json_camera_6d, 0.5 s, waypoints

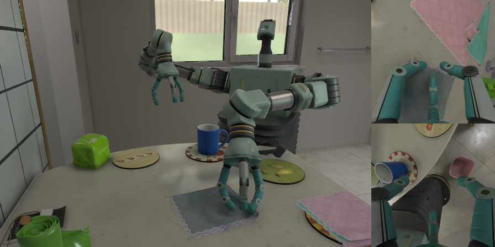R -59 -96 1048, 15 98 10, -29 -5 96, 105, tips 0 -61 147, 53 30 146, -52 30 147. L 125 181 575, -7 94 -34, -11 -35 -93, 32, tips 0 24 146, 21 -12 147, -21 -12 146. Camera 393, -1 -95 -30
{"right": {"position": [-0.059, -0.096, 1.048], "rotation": [-0.947, 0.168, -0.274, -0.286, -0.053, 0.957], "gripper": 0.105, "thumb": [0.000, -0.061, 0.147], "index": [0.053, 0.030, 0.146], "middle": [-0.052, 0.030, 0.147]}, "left": {"position": [0.125, 0.181, 0.575], "rotation": [0.991, 0.030, -0.129, -0.110, -0.349, -0.931], "gripper": 0.032, "thumb": [0.000, 0.024, 0.146], "index": [0.021, -0.012, 0.147], "middle": [-0.021, -0.012, 0.146]}}

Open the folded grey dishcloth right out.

{"right": {"position": [-0.059, -0.096, 1.048], "rotation": [-0.947, 0.168, -0.274, -0.286, -0.054, 0.957], "gripper": 0.105, "thumb": [0.000, -0.061, 0.147], "index": [0.053, 0.030, 0.146], "middle": [-0.053, 0.031, 0.147]}, "left": {"position": [0.119, 0.201, 0.579], "rotation": [0.983, 0.051, -0.176, -0.147, -0.355, -0.923], "gripper": 0.032, "thumb": [0.000, 0.024, 0.146], "index": [0.021, -0.012, 0.146], "middle": [-0.021, -0.012, 0.146]}}
